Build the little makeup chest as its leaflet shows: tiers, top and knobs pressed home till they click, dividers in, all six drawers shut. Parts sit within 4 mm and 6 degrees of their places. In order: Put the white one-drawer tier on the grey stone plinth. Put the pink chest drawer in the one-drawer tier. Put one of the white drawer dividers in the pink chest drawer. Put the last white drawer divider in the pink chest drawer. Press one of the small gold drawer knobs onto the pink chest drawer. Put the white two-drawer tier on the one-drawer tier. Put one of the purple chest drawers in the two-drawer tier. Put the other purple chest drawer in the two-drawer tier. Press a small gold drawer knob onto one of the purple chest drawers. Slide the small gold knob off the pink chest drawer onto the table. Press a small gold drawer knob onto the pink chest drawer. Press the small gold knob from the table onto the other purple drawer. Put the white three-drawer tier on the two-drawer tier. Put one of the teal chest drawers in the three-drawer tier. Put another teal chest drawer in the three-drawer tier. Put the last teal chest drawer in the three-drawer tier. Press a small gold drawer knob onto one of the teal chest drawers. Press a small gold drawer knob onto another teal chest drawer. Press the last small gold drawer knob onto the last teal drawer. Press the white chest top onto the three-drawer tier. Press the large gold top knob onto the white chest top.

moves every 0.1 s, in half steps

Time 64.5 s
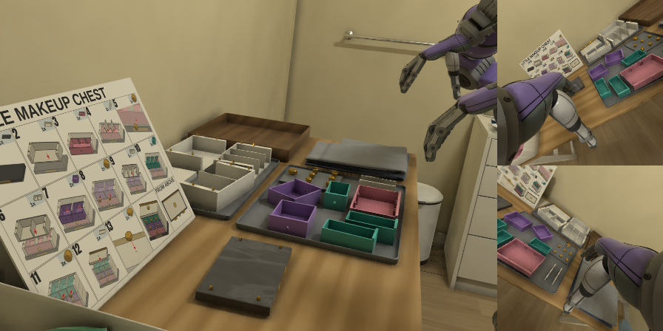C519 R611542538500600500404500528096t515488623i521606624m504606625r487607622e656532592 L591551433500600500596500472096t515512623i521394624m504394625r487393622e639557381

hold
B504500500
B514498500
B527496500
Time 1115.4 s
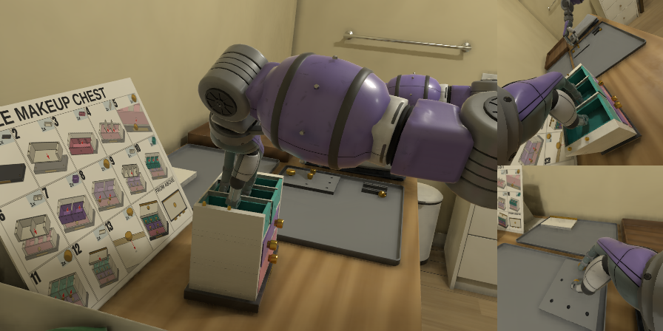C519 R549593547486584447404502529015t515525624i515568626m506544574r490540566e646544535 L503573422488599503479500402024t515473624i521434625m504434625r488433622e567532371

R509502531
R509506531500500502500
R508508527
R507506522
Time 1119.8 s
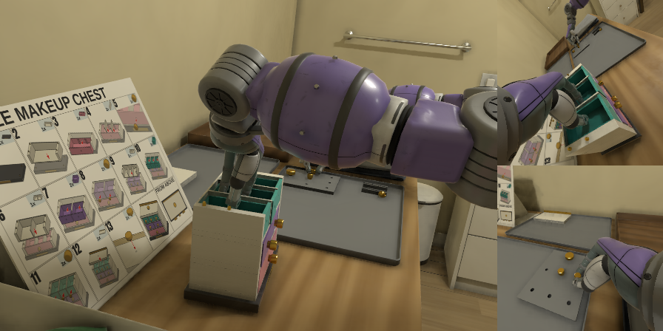C519 R552601555485584447404501529003t516533624i516557626m506544570r490540562e641549532 L503573422488599503479500402024t515473624i521434625m504434625r488433622e567532371

Rm500500497
Rm500500497r500500497
hold
Rm500500497r500501497
hold
Rm500500497r500501498
hold
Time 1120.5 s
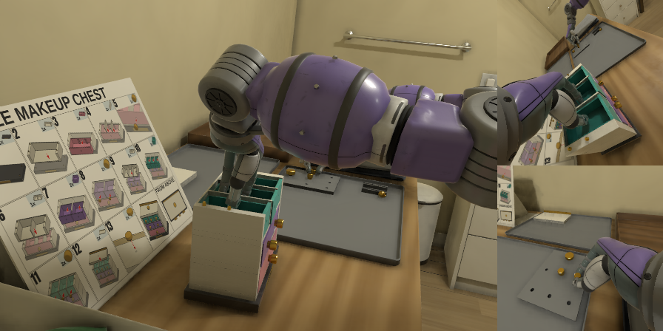C519 R552601555485584447404501529003t516533624i516557626m506544565r490542557e641549532 L503573422488599503479500402024t515473624i521434625m504434625r488433622e567532371

hold
Rm500501498r500501499
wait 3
Rt501512496i502487495r500501500
R498498500t501513496
R498494500
R500492500
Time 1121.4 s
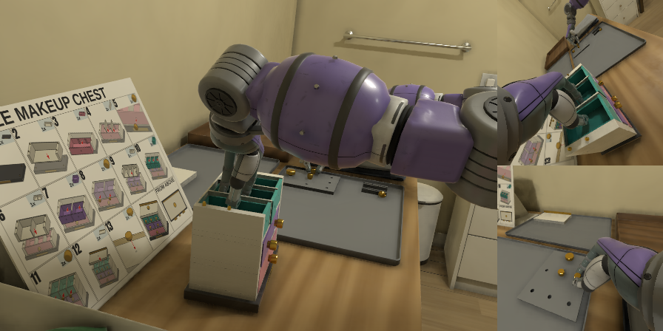C519 R551600555485584447404501529003t515533624i516557626m507545562r490543556e641548532 L503573422488599503479500402024t515473624i521434625m504434625r488433622e567532371

R502490500
R502488500
R500482500
R500476500
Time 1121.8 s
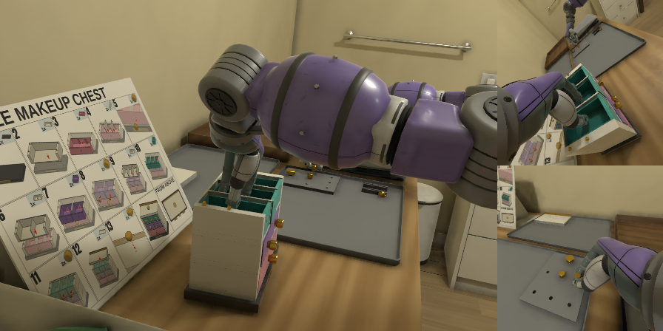C519 R552598555485584447404501529003t515533624i516557626m507545562r490543556e642547533 L503573422488599503479500402024t515473624i521434625m504434625r488433622e567532371

R500470502
R500468500
R500474500
R500482500e501484502
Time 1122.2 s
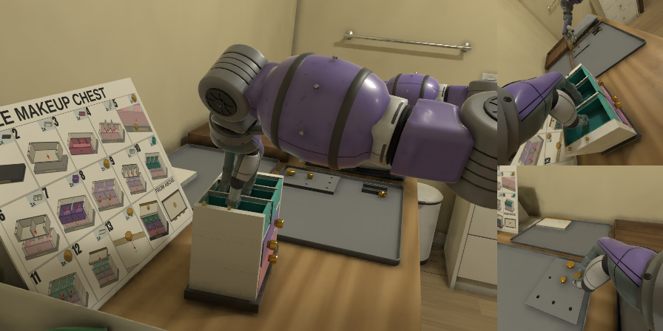C519 R552591555485584448404501529003t515533624i516557626m507545562r490543556e644545534 L503573422488599503479500402024t515473624i521434625m504434625r488433622e567532371

hold
hold
hold
hold
hold
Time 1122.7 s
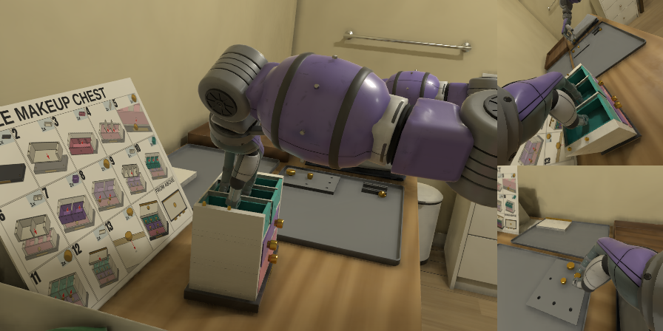C519 R552590555485584447404501529003t515533624i516557626m507545562r490543556e644543534 L503573422488599503479500402024t515473624i521434625m504434625r488433622e567531372

R496490481505494503500
R491482457513488507500
R484470435520484511500
R480462419524480514500
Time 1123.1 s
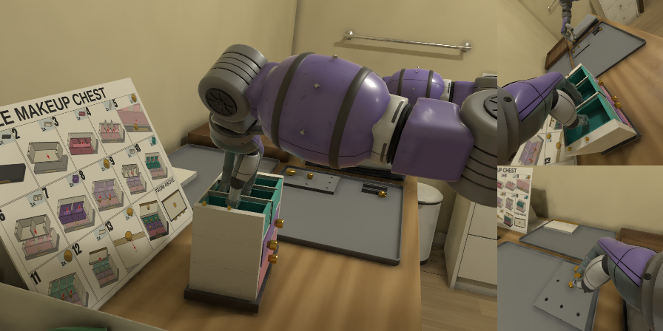C519 R550587547485587454402494521003t515533624i516557626m507545562r490543556e648542536 L503573422488599503479500402024t515473624i521434625m504434625r488433622e567531372

R477460413523478516500
R478464411525478516500
R479468413525478516500e505484505
R481468413525478516500
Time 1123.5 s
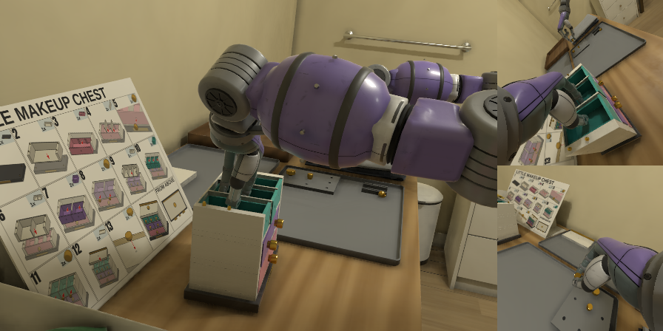C519 R545579529481593468402481503003t515533624i516557626m507545562r490543556e651539538 L503573422488599503479500402024t515473624i521434625m504434625r488433622e567531371

R485472412523478516500
R489474413523478516500
R492478412525478516500
R492480412525478516500
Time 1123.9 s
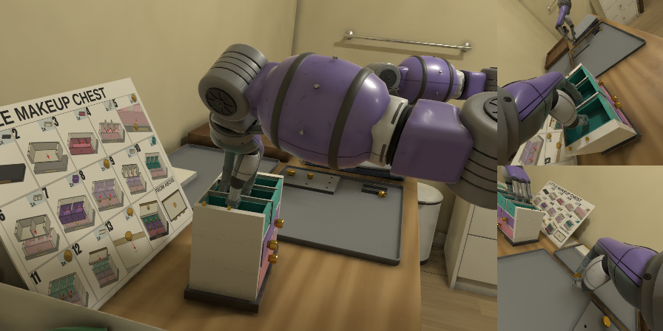C519 R542574511474595482406471483003t515533624i516557626m507545562r490543556e650537538 L503573422488599502479500402024t515473624i521434625m504434625r488433622e567532371

R493486414523478516500e479492493
R495492417524478514500
R495496415525476516500
R497500417525478516500
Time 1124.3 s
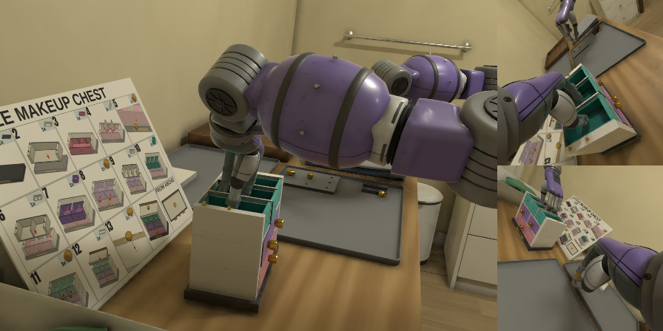C519 R540572493465594495414466462003t515533624i516557626m507545562r490543556e645537536 L503573422488599503479500402024t515473624i521434625m504434625r488433622e567531371

R499498418525478514500
R499498416525478514500
R499500418523478516500e461504481
R497500413525478516500
